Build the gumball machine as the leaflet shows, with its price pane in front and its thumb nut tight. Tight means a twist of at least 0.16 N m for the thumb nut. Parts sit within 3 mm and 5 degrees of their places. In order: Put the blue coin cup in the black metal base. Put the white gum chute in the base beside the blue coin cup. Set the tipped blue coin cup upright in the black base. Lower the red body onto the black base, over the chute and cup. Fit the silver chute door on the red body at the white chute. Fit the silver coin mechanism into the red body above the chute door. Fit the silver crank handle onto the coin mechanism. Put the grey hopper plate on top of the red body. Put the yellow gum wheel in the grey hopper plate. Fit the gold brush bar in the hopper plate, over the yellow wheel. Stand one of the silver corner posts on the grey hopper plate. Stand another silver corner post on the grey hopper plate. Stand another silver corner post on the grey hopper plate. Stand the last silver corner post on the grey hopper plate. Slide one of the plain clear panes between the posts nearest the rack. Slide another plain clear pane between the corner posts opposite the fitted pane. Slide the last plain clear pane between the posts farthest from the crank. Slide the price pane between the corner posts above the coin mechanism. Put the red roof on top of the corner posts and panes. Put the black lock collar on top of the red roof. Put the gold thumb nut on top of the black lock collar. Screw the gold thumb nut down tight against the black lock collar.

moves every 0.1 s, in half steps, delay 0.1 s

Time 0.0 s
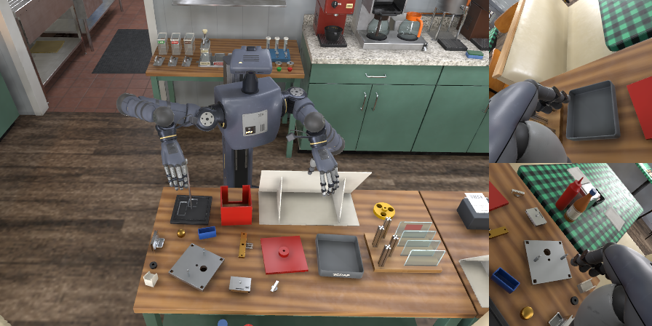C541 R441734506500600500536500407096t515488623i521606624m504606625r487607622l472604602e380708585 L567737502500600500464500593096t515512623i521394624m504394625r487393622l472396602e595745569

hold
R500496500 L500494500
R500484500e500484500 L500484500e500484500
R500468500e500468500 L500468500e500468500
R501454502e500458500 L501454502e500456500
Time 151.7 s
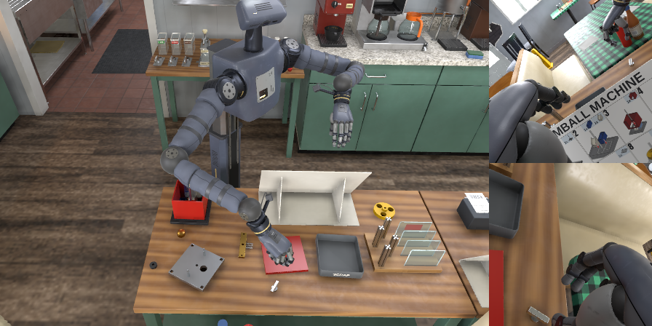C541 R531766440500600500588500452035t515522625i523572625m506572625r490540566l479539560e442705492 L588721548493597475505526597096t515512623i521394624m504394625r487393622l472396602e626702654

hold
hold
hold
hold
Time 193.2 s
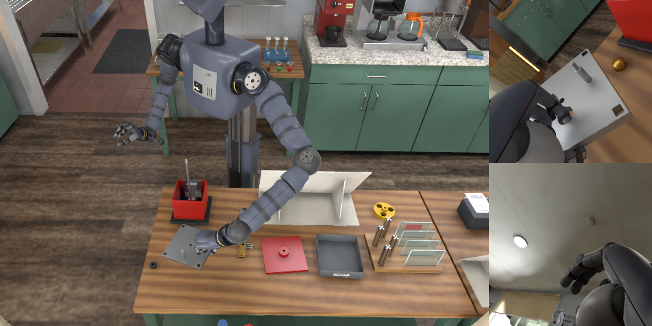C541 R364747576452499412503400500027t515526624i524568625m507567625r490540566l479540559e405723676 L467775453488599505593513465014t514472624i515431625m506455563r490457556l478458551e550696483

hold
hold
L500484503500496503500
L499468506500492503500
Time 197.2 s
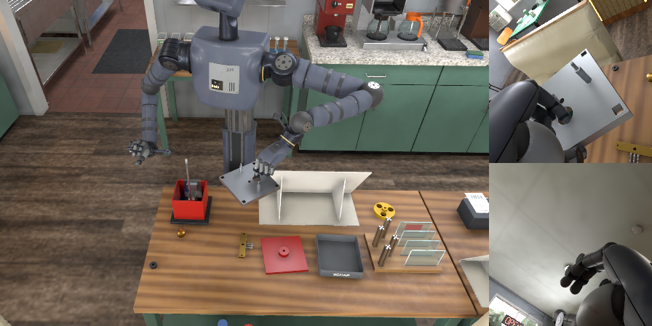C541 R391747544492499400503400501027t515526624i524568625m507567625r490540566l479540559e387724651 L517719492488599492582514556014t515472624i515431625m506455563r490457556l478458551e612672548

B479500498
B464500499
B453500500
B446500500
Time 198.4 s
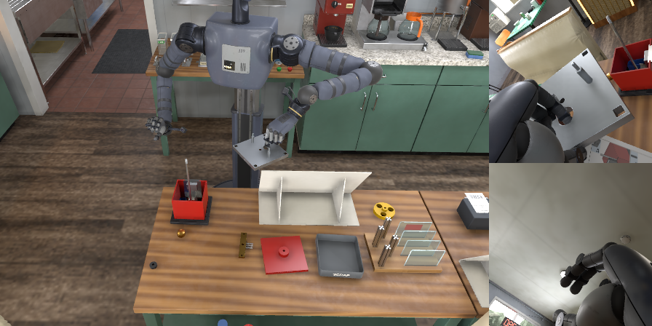C541 R401747585492499400503400501027t515526624i524568625m507567625r490540566l479540559e397723693 L527719532488599492582514555015t514473624i515432625m506455563r490457556l478458551e622673589

hold
hold
R502496496500498500500 L489494509498494501500
R499498480500494500500 L471496505498488501500
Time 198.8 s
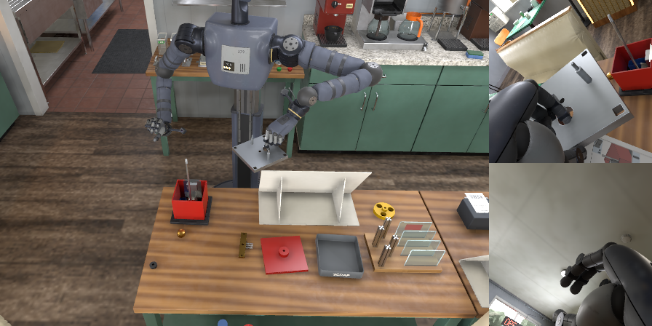C541 R401747584493499400503400501027t515526624i524568625m507567625r490540566l479540559e397723692 L526719533489599492581514557014t515472624i515432625m506455563r490457556l478458551e621673588

R501498463502490499500 L451496506498484501500
R501496453503488500500 L439496510500480500500
R502494452503488500500 L433492513500476500500
R504494453502488499500 L434490514498474501500
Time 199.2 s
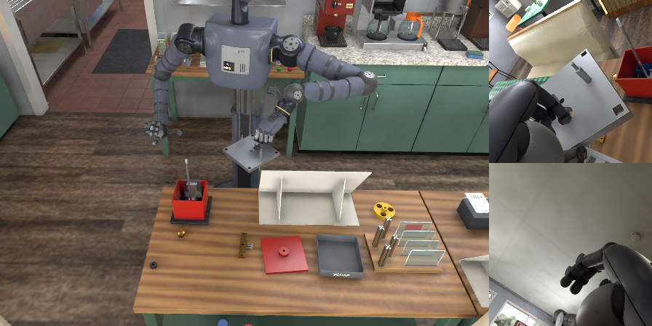C541 R402746575501500400503400500027t515526624i524568625m507567625r490540566l479540559e394725686 L514719535490599491572513569014t515472624i515432625m506455563r490457556l478458551e613681577

R504494453502488499500 L434490514497476503500
R501496453503488500500 L433492513498476501500
R501498453503488500500 L432494511498476501500
R502496455502488499500 L432496511498476501500
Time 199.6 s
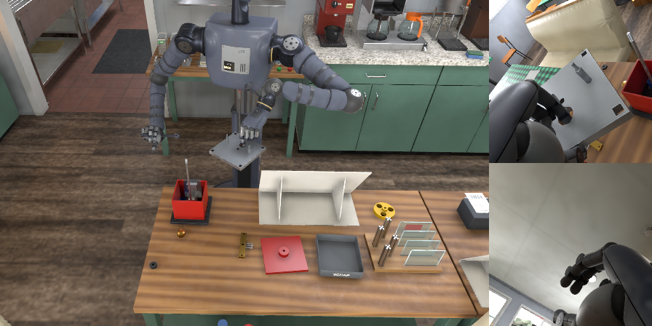C541 R403745564510501401503400499027t515526624i524568625m507567625r490540566l479540559e391728677 L499717537491599489557514581014t515472624i515432625m506455563r490457556l478458551e596692562

R503496456502488499500 L433496510498476501500e398528443
R503496456503488500500 L432496508498476501500
R505496455503488500500 L432498508497476500500
R507494454500488500500 L433498510499476498500
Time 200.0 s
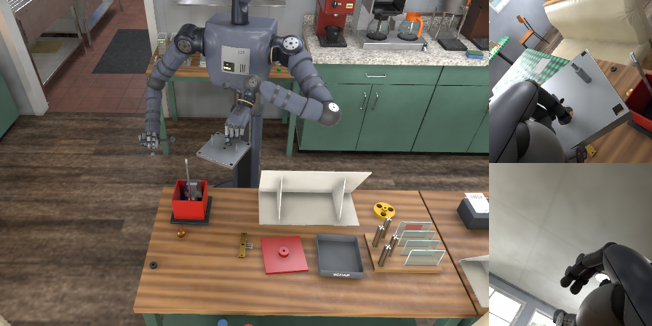C541 R404745554520503402502400498027t515526624i524568625m507567625r490540566l479540559e388729668 L484717539494599487541514590014t515472624i515432625m506455563r490457556l478458551e573698551

R507496454502488499500 L431498509499478498500
R505496455503488500500 L431500509497480500500e395504484
R504496453503488500500 L429504508497480500500
R504494451503488500500 L431506507497480500500e405498497
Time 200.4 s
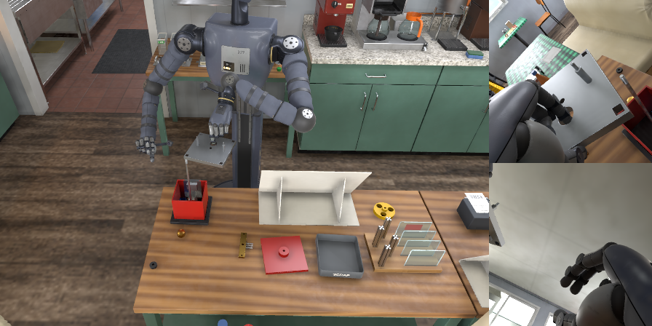C541 R406744543529504404502400497027t515526624i524568625m507567625r490540566l479540559e387730658 L469718541497599486526514596014t515472624i515432625m506455563r490457556l478458551e549700548

R504494451503488500500 L429508508497480500500e409482496
R504494453502488499500 L431510509497482500500e415464494
R505496455502488499500 L432508508497482500500e419454495
R505496458503488500500 L435508506498482501500e422454499
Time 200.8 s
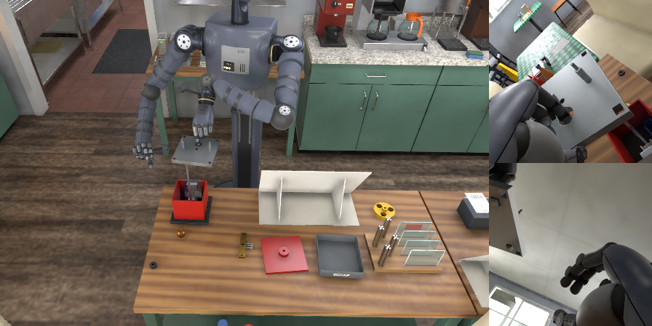C541 R407743533538505407502400496027t515526624i524568625m507567625r490540566l479540559e387730646 L453721542500599485511514598014t515472624i515432625m506455563r490457556l478458551e530694547

R505496468501490502500 L448506503498484501500e437460502
R504496476500492500500 L464504500500490500500e457468504
L483500501498496501500
R503498497 Lt504465485
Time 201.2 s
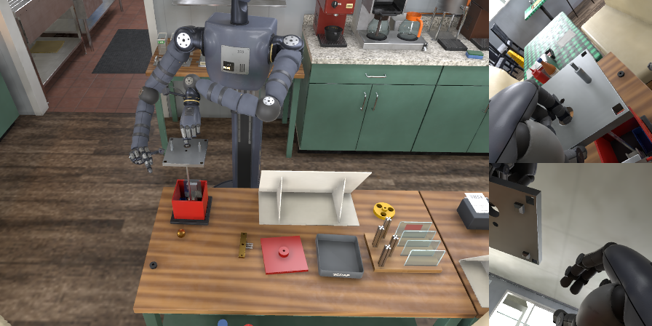C541 R407742527543505410502400496027t515526624i524568625m507567625r490540566l479540559e387729639 L444723542501599486503514599014t515472624i515432625m506455563r490457556l478458551e521687548

hold
hold
L500496500499500498500
hold
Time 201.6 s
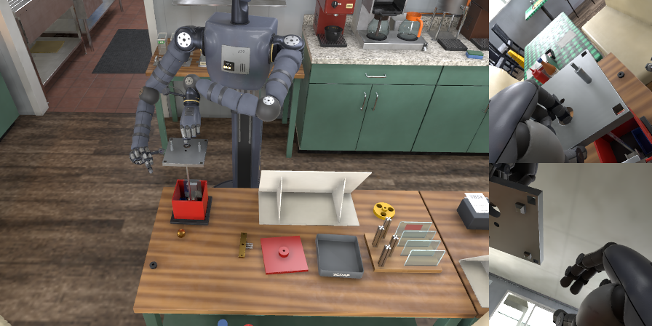C541 R408742527543505410502400496027t515526624i524568625m507567625r490540566l479540559e387729639 L445723543501599486503514599015t515472624i515432625m506455563r490457556l478458551e521688548

hold
hold
hold
R500500503 L500500500497500500500e497490497
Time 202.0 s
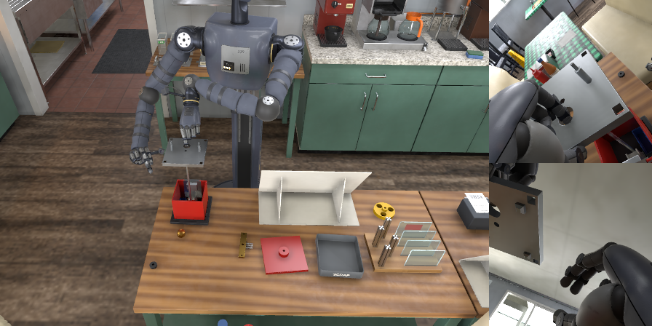C541 R408742527543505410502400496027t515526624i524568625m507567625r490540566l479540559e387729639 L445722542501599486503514599015t515472624i515432625m506455563r490457556l478458551e520687548

L498504501e499484496
L498508501e500486497
L500512500497502500500e502490496
L502514499
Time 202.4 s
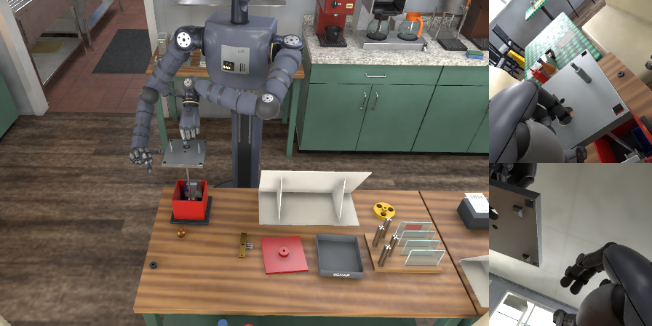C541 R407743527543505410502400496027t515526624i524568625m507567625r490540566l479540559e387729639 L444725542502599485504515599015t515472624i515432625m506455563r490457556l478458551e520685547

L500512500
R500498500 L499508498
L500506500497502500500
L501502502
